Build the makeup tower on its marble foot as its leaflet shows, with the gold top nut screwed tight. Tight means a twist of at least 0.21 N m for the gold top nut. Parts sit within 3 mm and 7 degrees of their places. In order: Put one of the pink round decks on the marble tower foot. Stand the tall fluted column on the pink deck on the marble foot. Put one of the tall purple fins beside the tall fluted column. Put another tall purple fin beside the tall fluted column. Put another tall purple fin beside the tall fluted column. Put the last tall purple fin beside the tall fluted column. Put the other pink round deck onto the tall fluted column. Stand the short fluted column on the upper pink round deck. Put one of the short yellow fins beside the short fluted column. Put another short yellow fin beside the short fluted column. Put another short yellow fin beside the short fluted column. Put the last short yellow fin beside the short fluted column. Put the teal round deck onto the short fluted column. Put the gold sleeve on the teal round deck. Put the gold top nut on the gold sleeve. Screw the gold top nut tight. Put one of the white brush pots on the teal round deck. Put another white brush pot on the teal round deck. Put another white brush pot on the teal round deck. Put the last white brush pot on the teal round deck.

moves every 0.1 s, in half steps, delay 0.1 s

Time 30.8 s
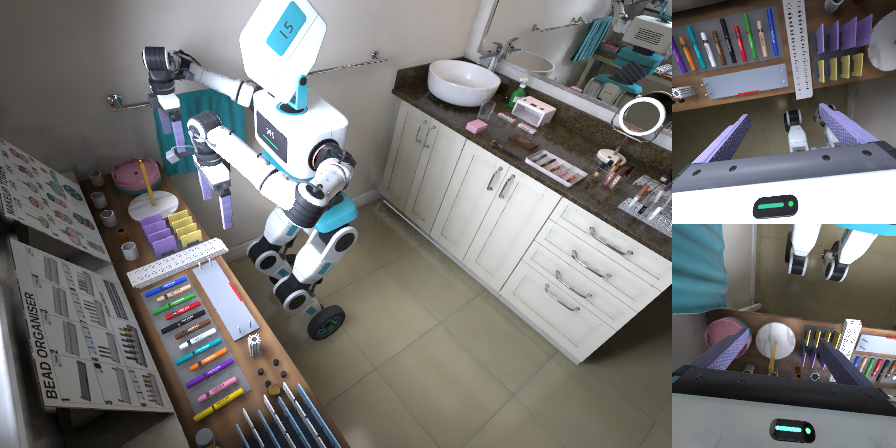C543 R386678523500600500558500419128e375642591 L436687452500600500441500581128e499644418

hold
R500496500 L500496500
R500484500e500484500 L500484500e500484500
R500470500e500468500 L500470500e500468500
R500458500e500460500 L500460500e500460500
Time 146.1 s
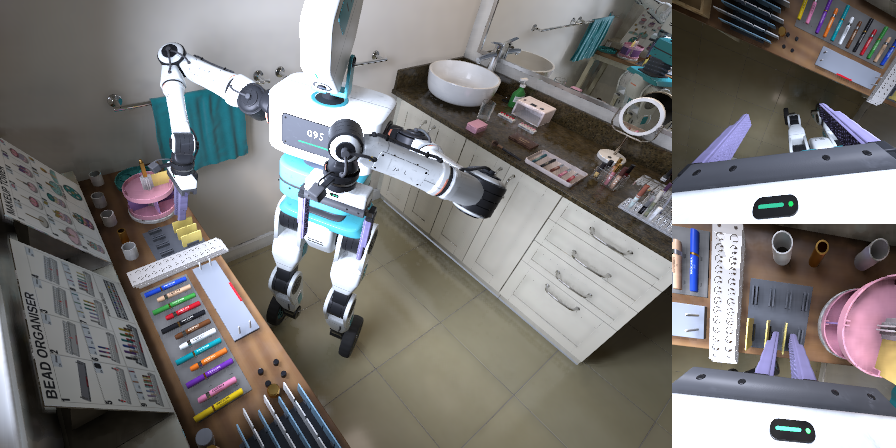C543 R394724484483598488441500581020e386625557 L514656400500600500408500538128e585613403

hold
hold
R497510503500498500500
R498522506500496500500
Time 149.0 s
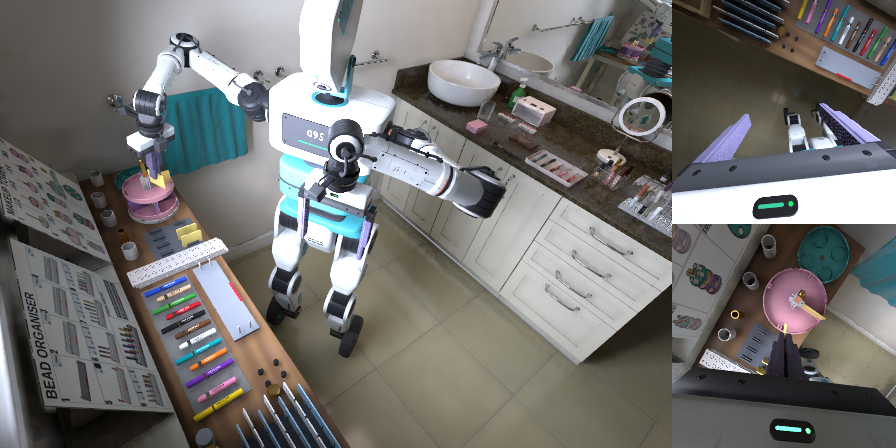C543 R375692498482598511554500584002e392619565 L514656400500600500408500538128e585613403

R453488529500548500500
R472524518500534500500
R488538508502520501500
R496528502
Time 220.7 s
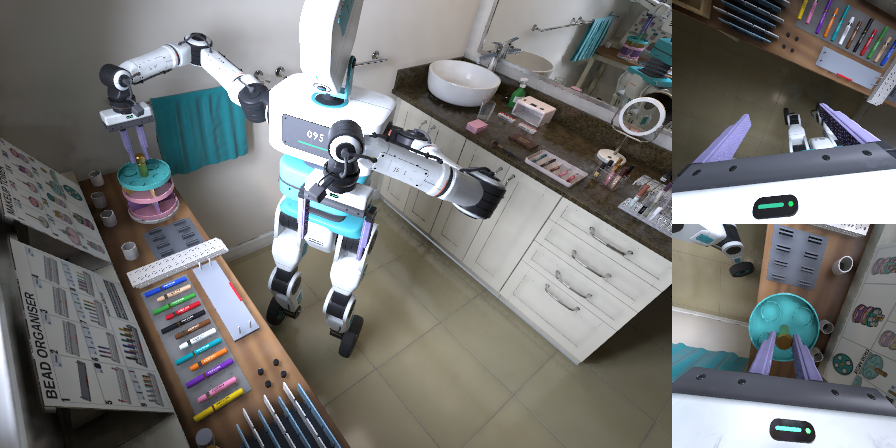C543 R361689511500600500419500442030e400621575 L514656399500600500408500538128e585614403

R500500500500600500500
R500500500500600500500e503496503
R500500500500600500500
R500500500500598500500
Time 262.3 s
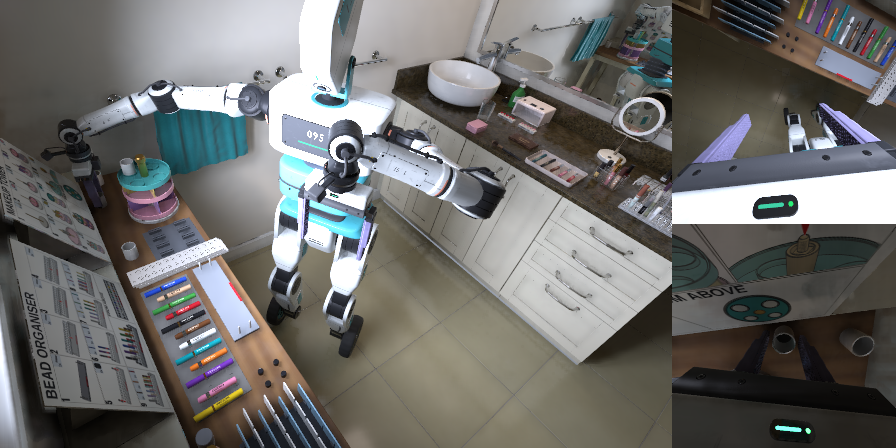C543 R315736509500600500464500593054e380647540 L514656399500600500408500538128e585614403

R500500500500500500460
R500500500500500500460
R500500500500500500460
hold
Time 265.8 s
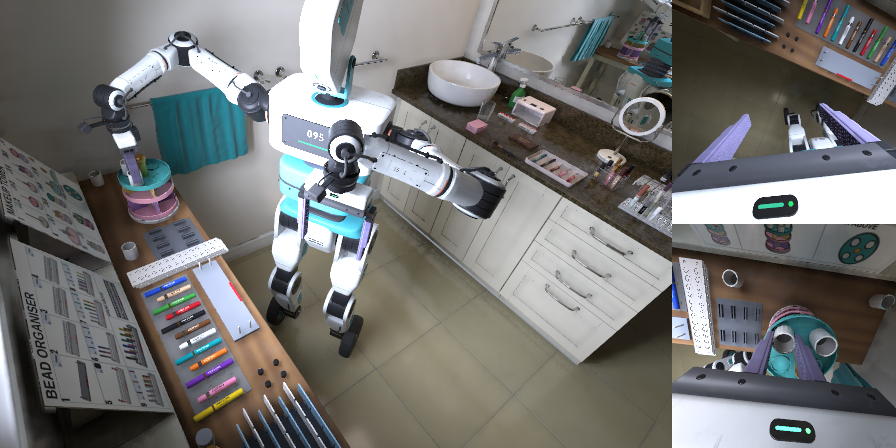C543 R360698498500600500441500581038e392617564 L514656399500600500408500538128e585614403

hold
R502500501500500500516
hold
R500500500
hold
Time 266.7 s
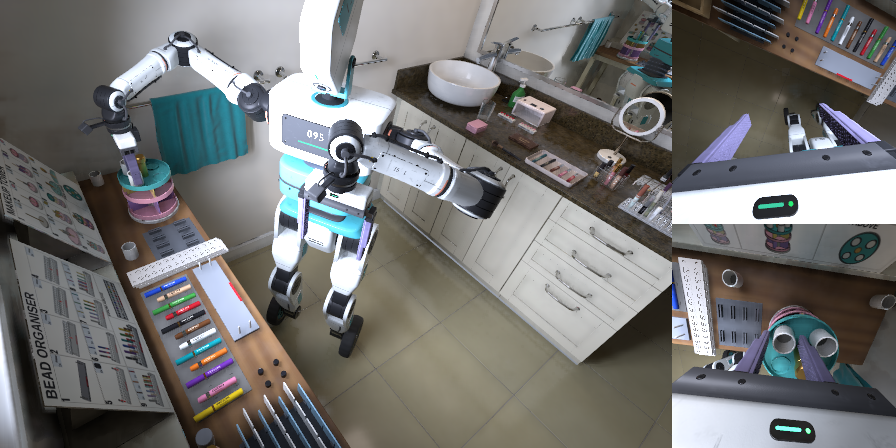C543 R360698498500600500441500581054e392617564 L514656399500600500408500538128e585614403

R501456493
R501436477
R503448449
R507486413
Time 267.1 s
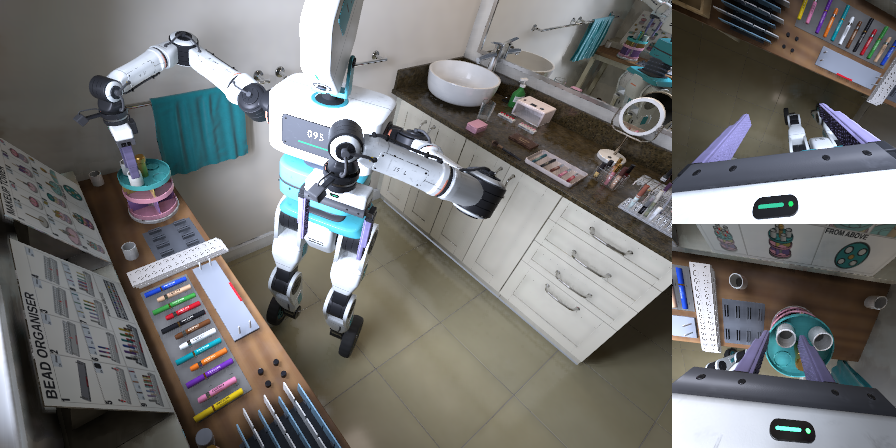C543 R360689496500600500441500581054e392618564 L515656400500600500408500538128e585614403

R508526390
R509554385
R508572393
R507582400e486584410
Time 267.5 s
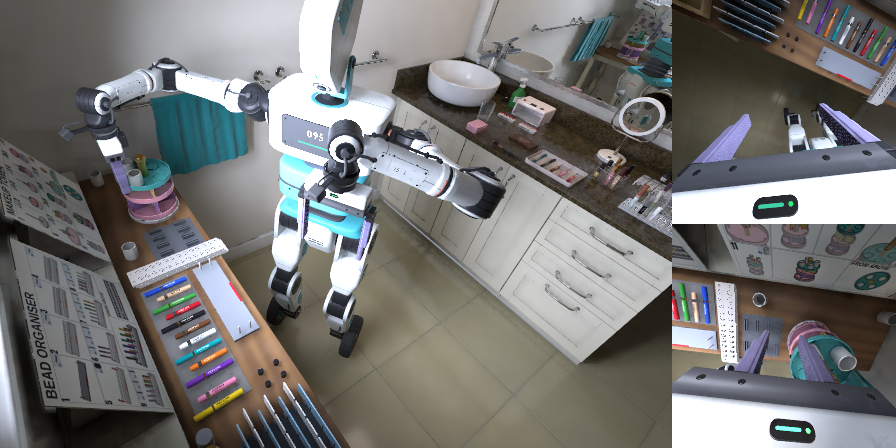C543 R361692474501600501441500581054e381637545 L514656399500600500408500538128e585614403

R506592414e496562427
R503600433
R503596456
R501576480
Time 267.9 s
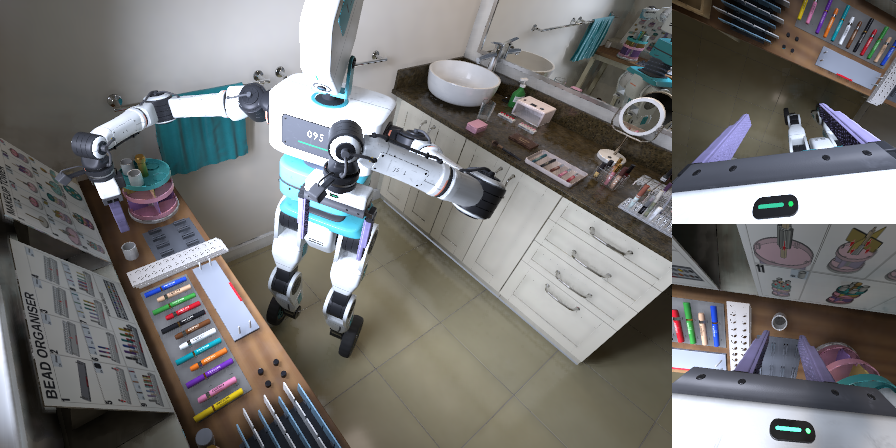C543 R363712455501600501441500581054e379653527 L514656399500600500408500538128e585614403

R499552494
R500532500
R500518500
R499510502
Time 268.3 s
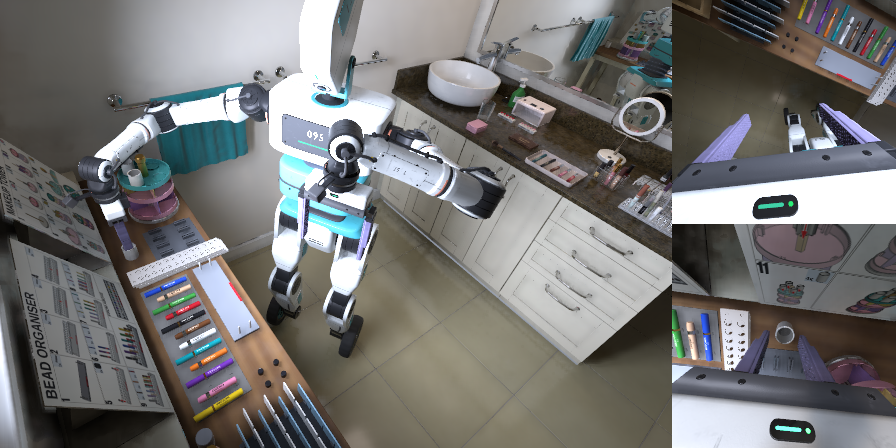C543 R363725452500600501441500581054e380657525 L514656399500600500408500538128e585614403

hold
hold
R500500500
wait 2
R502514501
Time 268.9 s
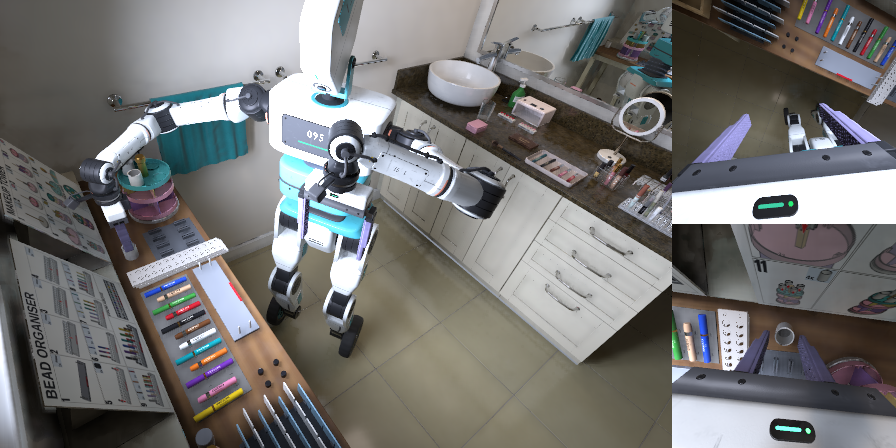C543 R363726453500600500441500581054e380657526 L514656399500600500408500538128e585614403

R502528504
R500536503
R500536500
R500528500
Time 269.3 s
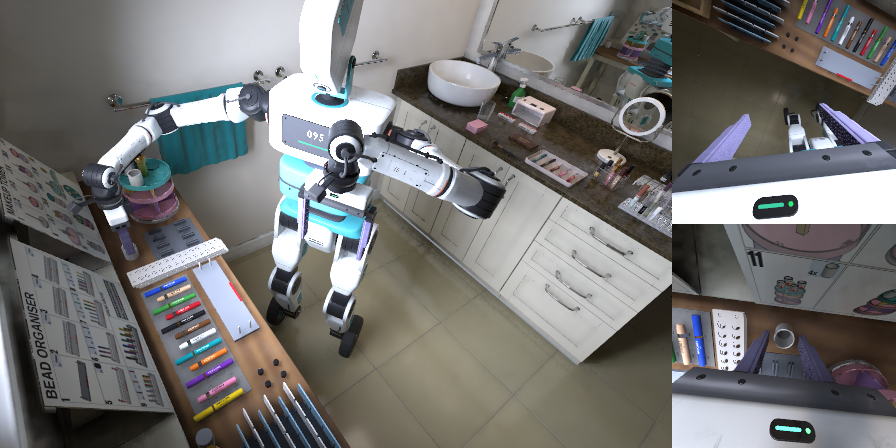C543 R363731453500600500441500581054e381659526 L514656399500600500408500538128e585614403

R500516500
hold
hold
hold
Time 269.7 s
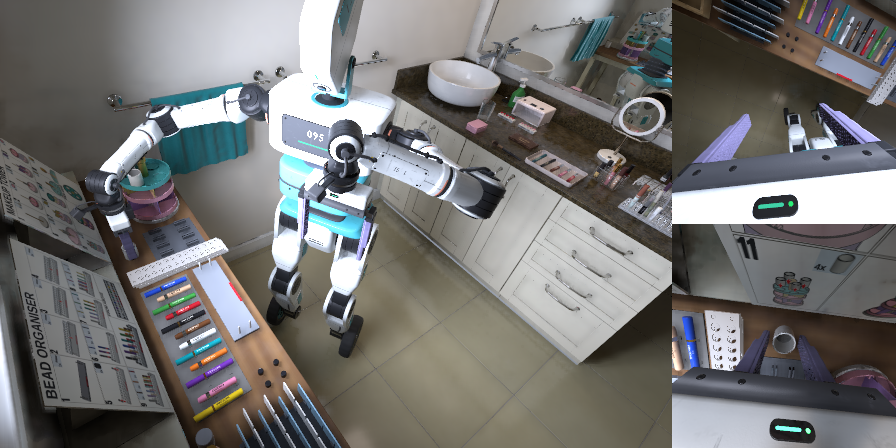C543 R363735453500600500441500581054e381660525 L514656399500600500408500538128e585614403

R500500500500500500460
R500500500500500500460
R500500500500500500460
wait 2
R500500500500500500461
hold
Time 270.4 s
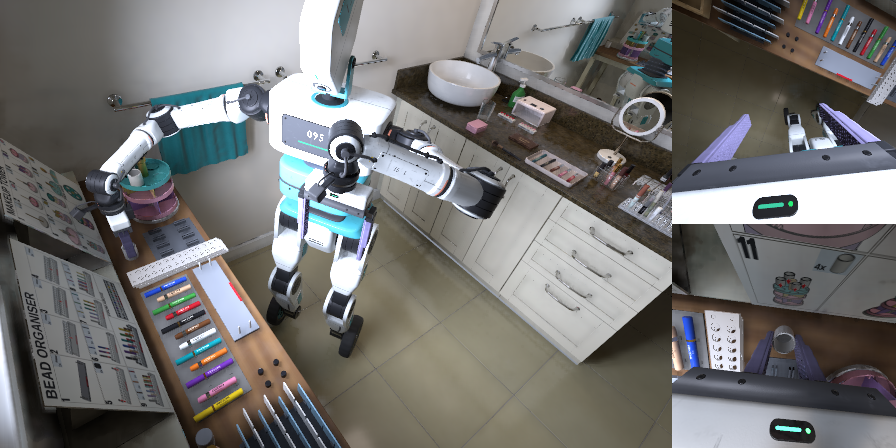C543 R363736453500600500441500581038e381660525 L514656399500600500408500538128e585614403

hold
R500492500
R500478500
R500452503
R504424508
R506404521
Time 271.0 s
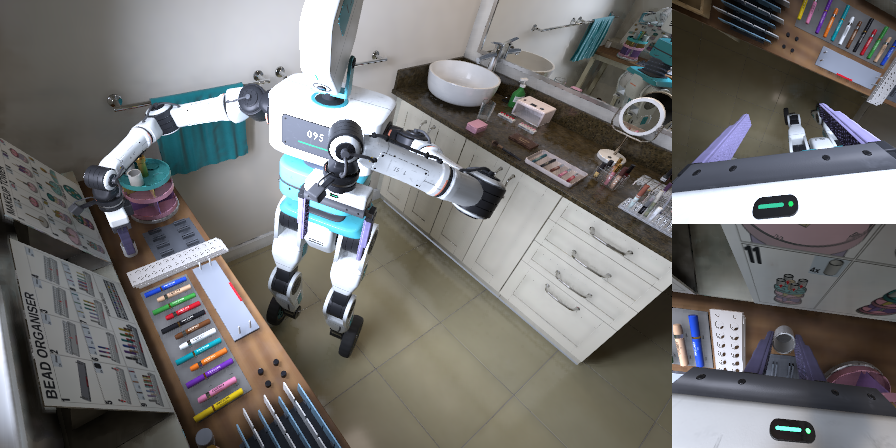C543 R363730453500600500441500581038e380658526 L514656399500600500408500538128e585614403

R512396539
R518398556
R526408573
R531422588
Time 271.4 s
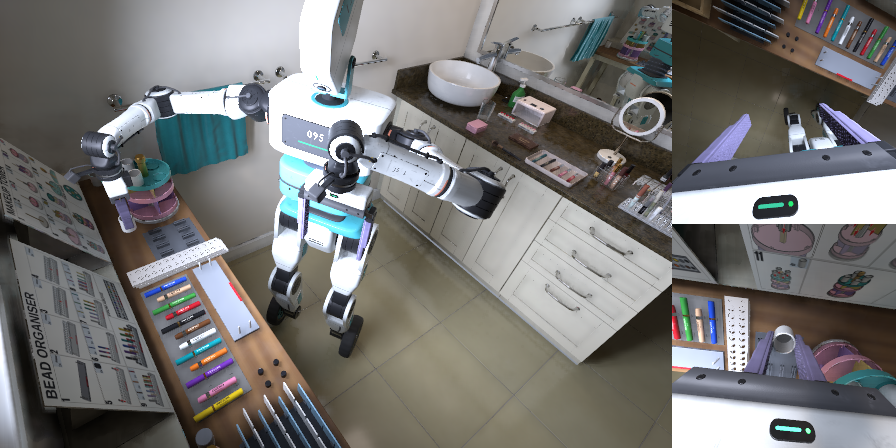C543 R366708461499600500441500581038e379647535 L514656399500600500408500538128e585614403

R532436599
R532450609
R528464617e575380601
R520476615500500497500e586410594
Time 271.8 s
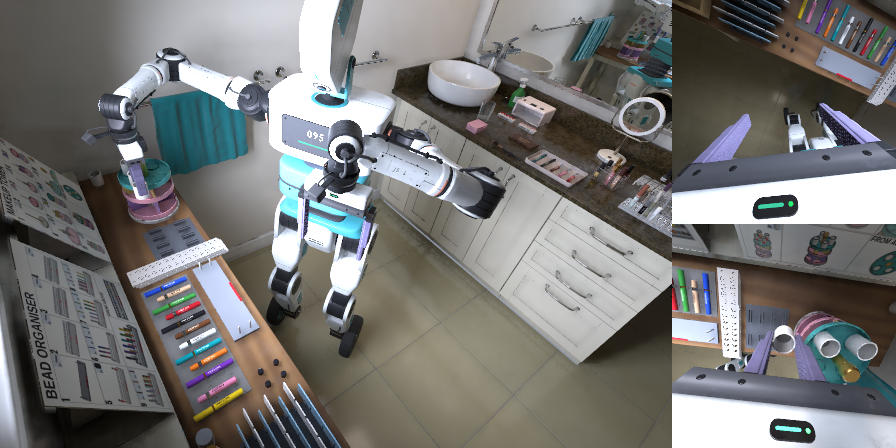C543 R372693483499600500441499581038e386623556 L514656399500600500408500538128e585614403

R508490610
R497506588
R491518555
R491524526
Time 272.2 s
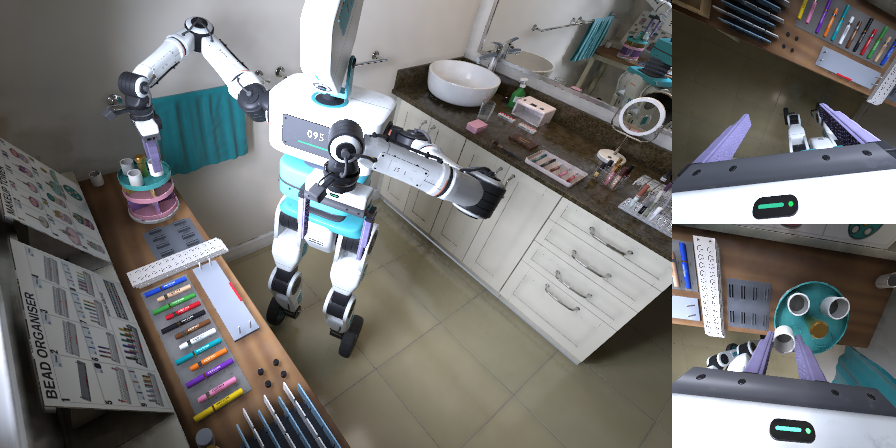C543 R375691506500600499441501581038e404608574 L515656400500600500408500538128e585614403

R494520511
R497514503
R500508500
hold
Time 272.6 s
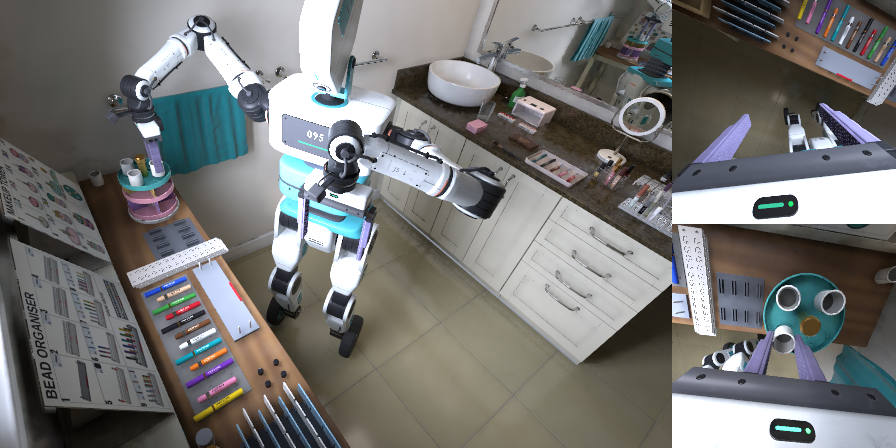C543 R373695509500600500441500581038e405607574 L514656399500600500408500538128e585614403

hold
R500500500
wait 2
R502508501
R502514501
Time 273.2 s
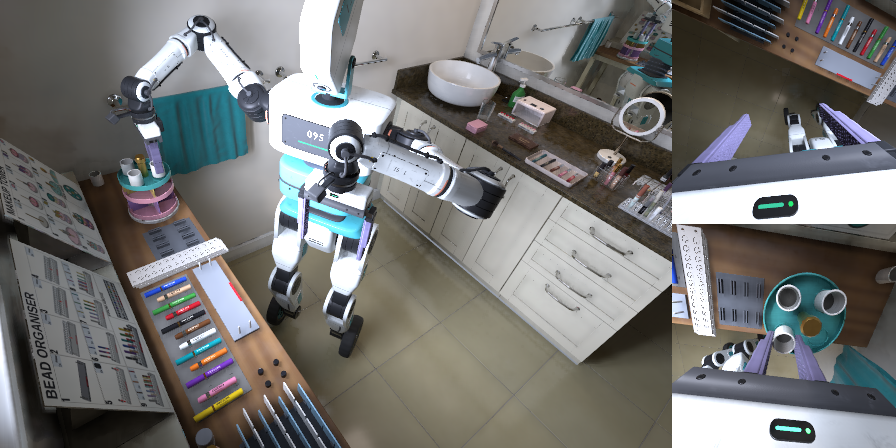C543 R374696509500600500441500581038e405607574 L514656399500600500408500538128e585614403

R500514500
R500512500
hold
hold
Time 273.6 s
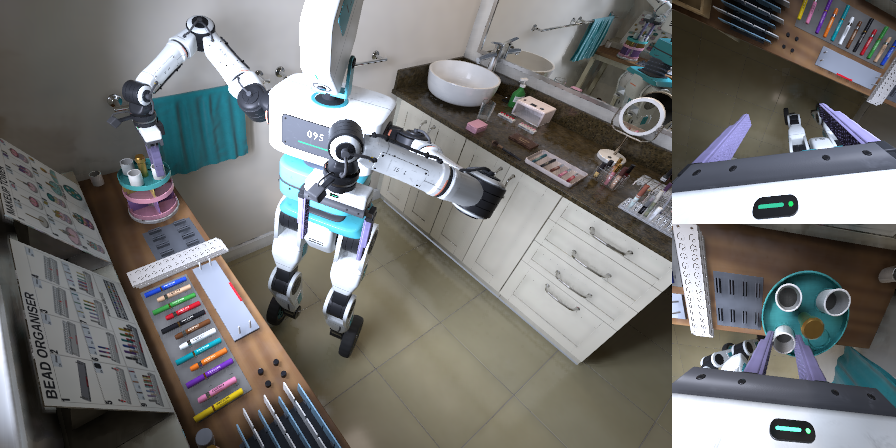C543 R374699509500600500441500581038e404608574 L514656399500600500408500538128e585614403

hold
hold
hold
hold
hold
R500500500500500500516
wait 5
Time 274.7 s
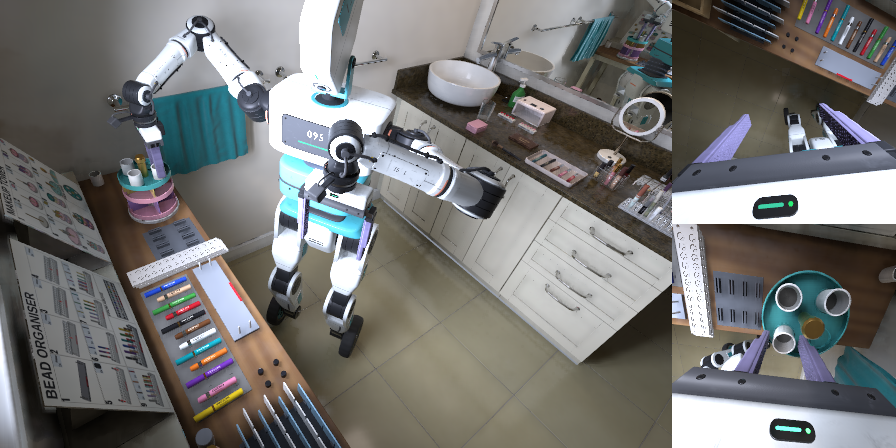C543 R374699509500600500441500581054e404608574 L514656399500600500408500538128e585614403

R500492500
R500478500
R502454501
R502426504
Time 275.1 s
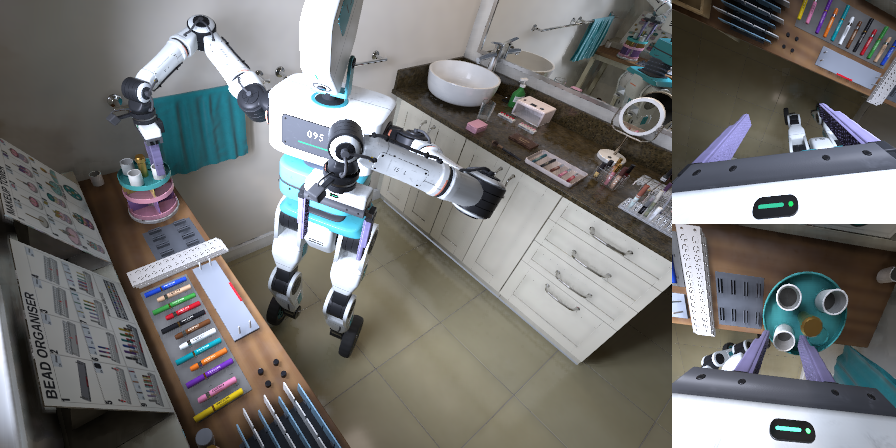C543 R374695509500600500441500581054e405607574 L514656399500600500408500538128e585614403

R494416511e520494514
R478426521
R449452533
R417478541
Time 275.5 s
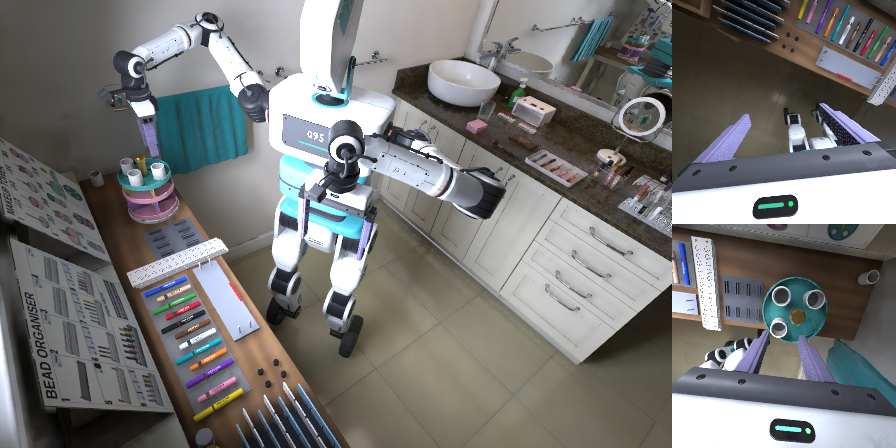C543 R370678513500600500441500581054e409606577 L515656399500600500408500538128e585614403

R402500544500504500500
R403516539499508504500
R400526537498516506500
R391534538497526510500
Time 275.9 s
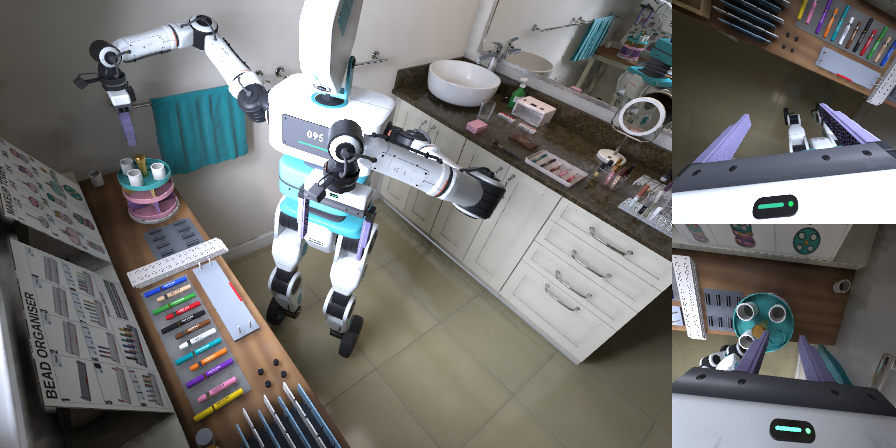C543 R350679522499600499445501583054e406607575 L514656399500600500408500538128e585614403

R386542538496534515500e468528482
R387550537494538516500e467534481
R388556535496542517500
R391562535498544519500
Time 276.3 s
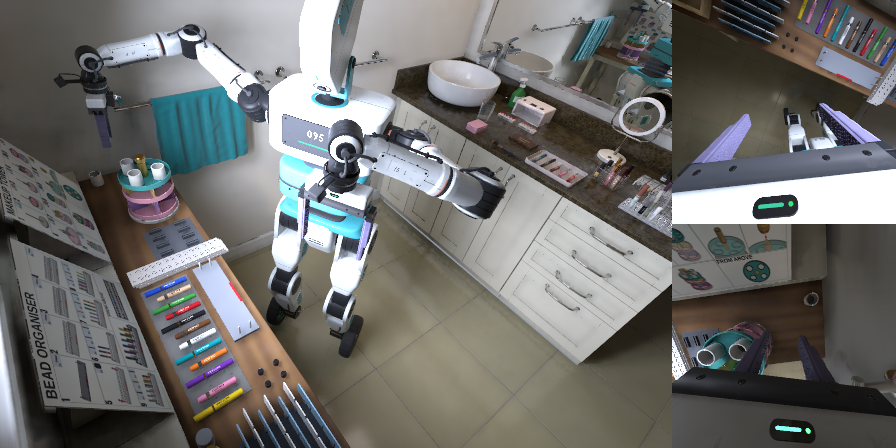C543 R325688530490599496468501595054e398613570 L514656400500600500408500538128e585614403

R400574534499544520500
R409586532499542520500
R426594524500536518500
R446598518501530514500
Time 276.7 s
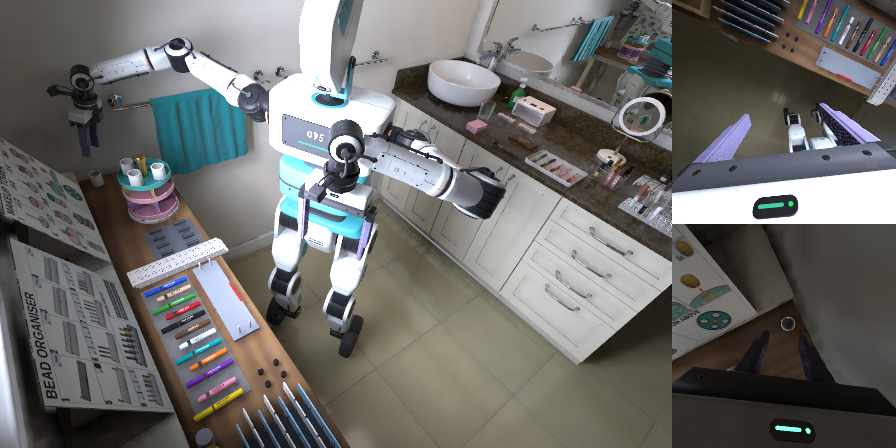C543 R304705537477597500500500600054e390622562 L514656399500600500408500538128e585614403

R468588510501522511500
R486568504502514507500
R496546502502506504500
R499528502500502503500
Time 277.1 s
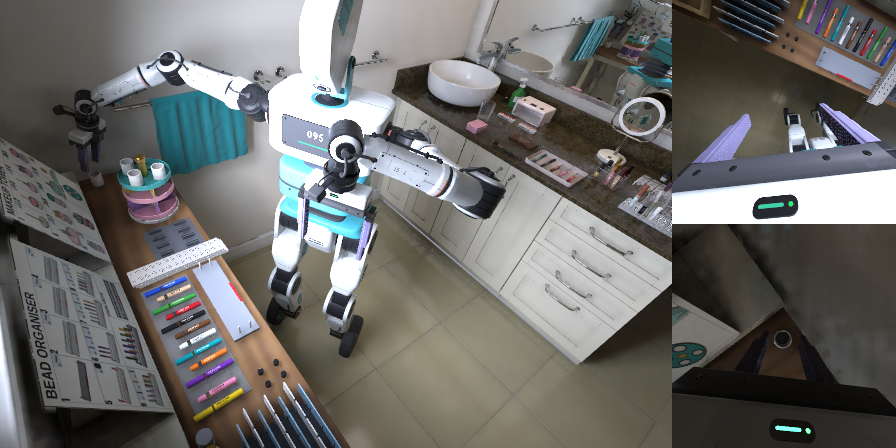C543 R298723539472596504514500599054e385630555 L514656399500600500408500538128e585614403

R502516501
R500508500
hold
R500502500
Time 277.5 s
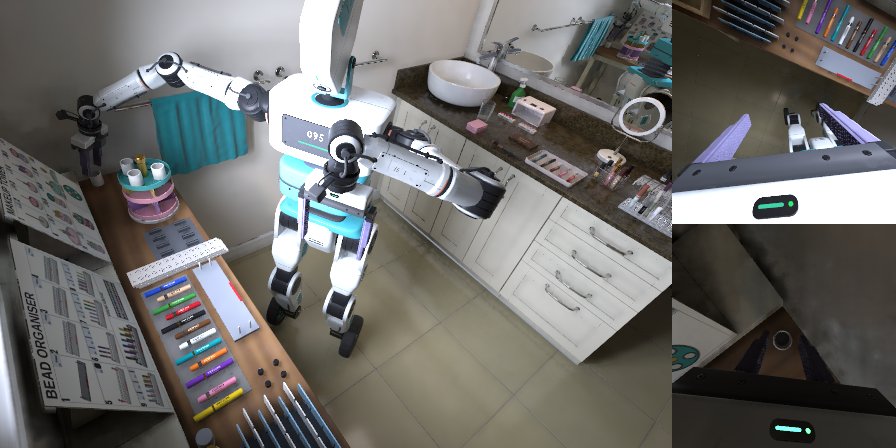C543 R298726539471596504515500599054e384631554 L514656399500600500408500538128e585614403

hold
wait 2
R498514499
R498528499
R498536499
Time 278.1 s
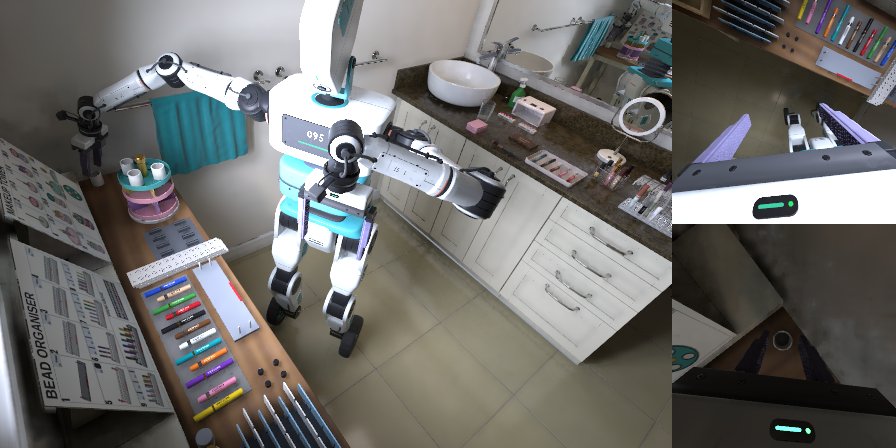C543 R298727539471596504515500599054e384632554 L515656399500600500408500538128e585614403

R499536502
R500528500
R500514500
R501506498
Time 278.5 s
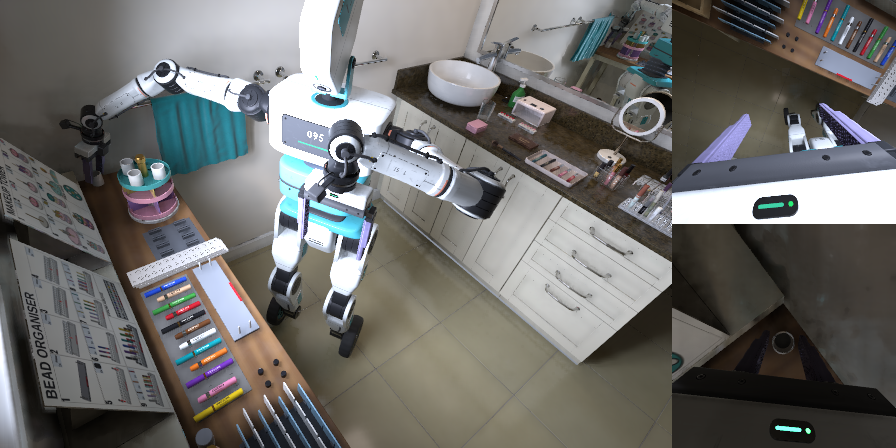C543 R298734539471596504515500599054e383636551 L514656399500600500408500538128e585614403

hold
hold
hold
R500500500500500500460
R500500500500500500460
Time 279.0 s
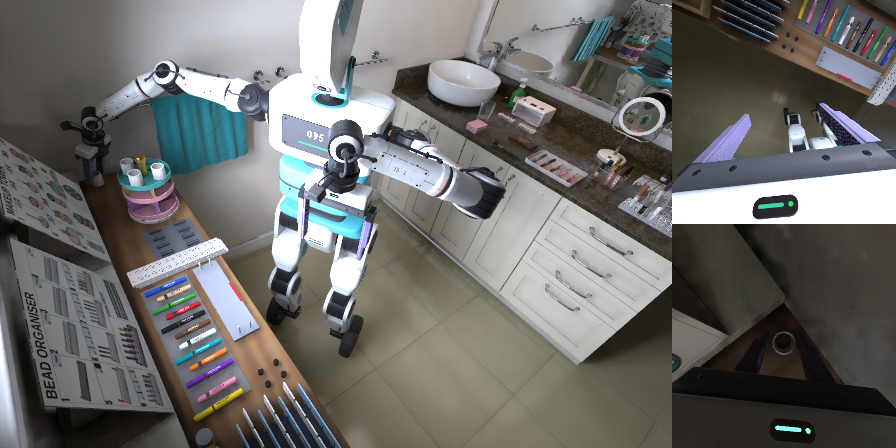C543 R298735539471596504515500599054e383636551 L514656399500600500408500538128e585614403

R500500500500500500460
R500500500500500500460
hold
hold
R500490500
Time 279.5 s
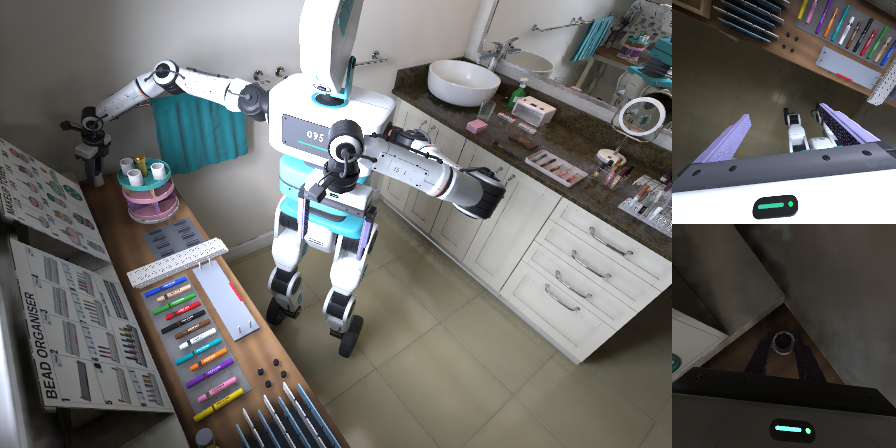C543 R298735539471596504515500599038e383636551 L514656399500600500408500538128e585614403

R500476500500496500500
R501448498500488500500
R504418498500474500500
R514396496500460500500e526450547
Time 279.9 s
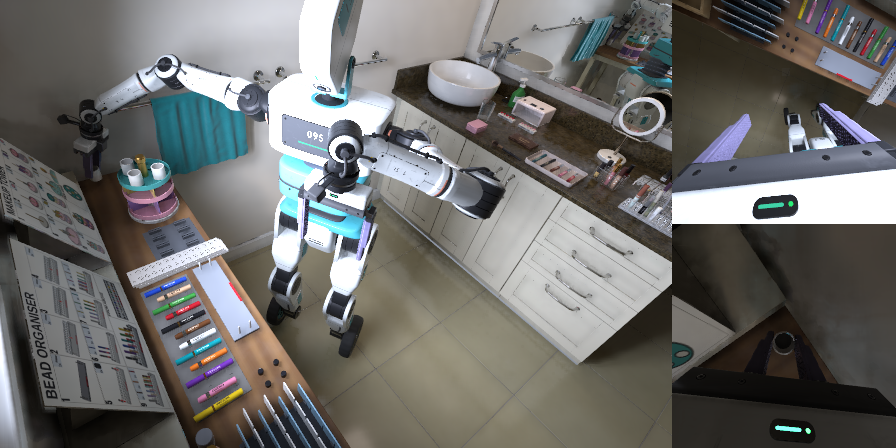C543 R298727539470595503508500600038e384632553 L514656399500600500408500538128e585614403

R525384492498448499500e538448555
R539382491498438499500e544452557
R559388489498434499500e551454558
R580402485500434497500e558462558
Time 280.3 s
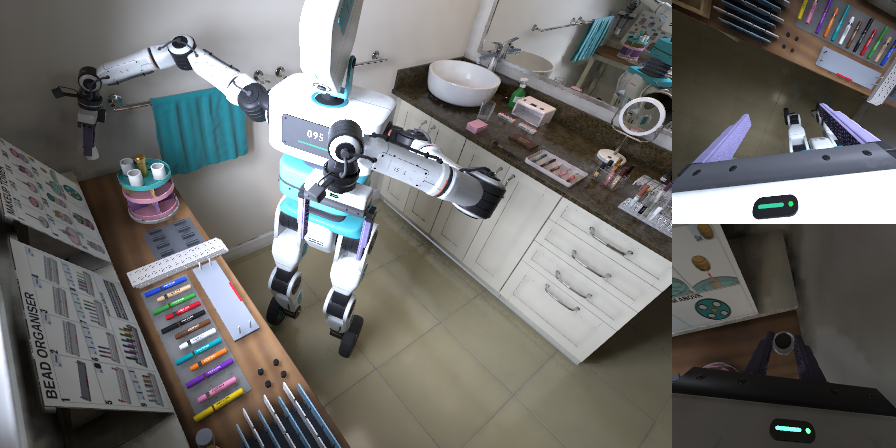C543 R305701537471595490466500594038e392621565 L514656399500600500408500538128e585614403

R598422485500436497500
R609446484498444499500
R613470482498454499500
R611490478500470497500
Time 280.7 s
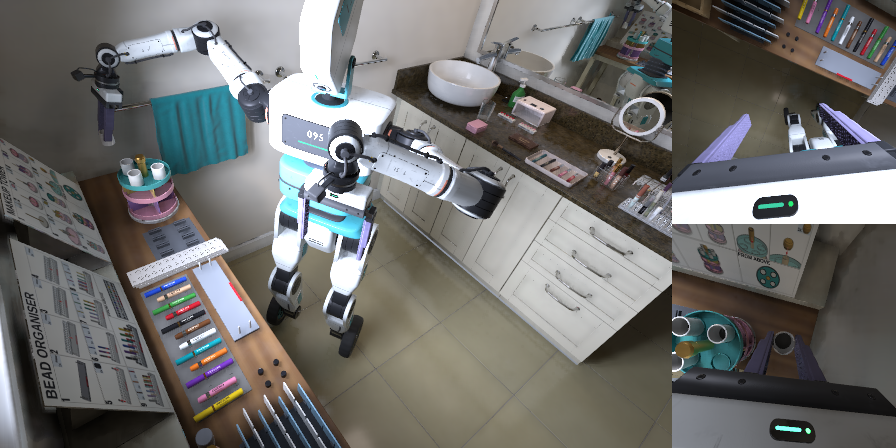C543 R327686534477595479429498570038e407612578 L514656399500600500408500538128e585614403

R608504475
R605514470498496496500e557484526
R604522461e549486519
R587530460e532486508
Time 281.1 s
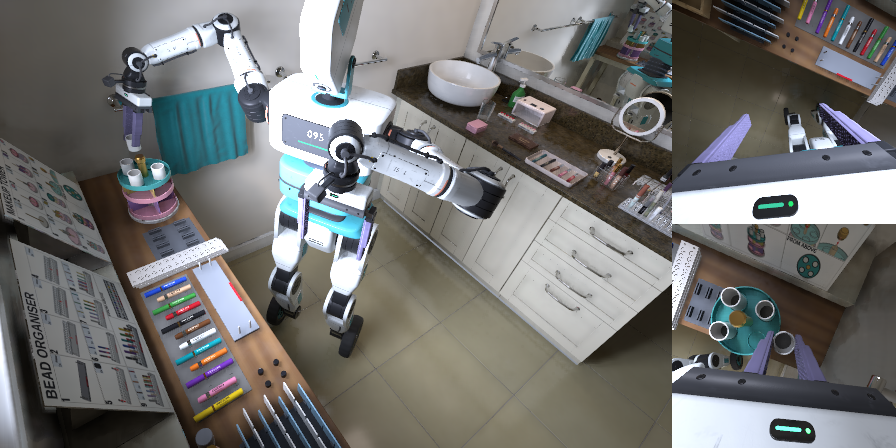C543 R350687528480595477422499563038e422607586 L515656399500600500408500538128e585614403

R556532466e510492500
R528528479
R510524490
R503518497
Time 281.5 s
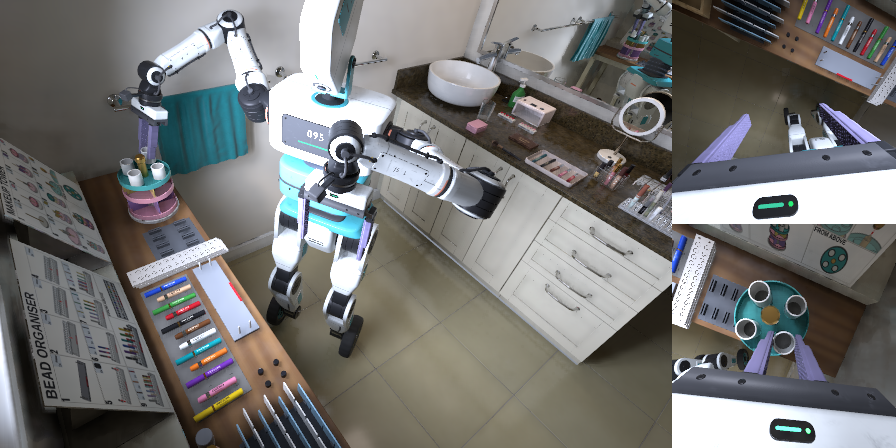C543 R361693522481596477422500563038e426605587 L514656399500600500408500538128e585614403

R500510500
hold
hold
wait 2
R502504501
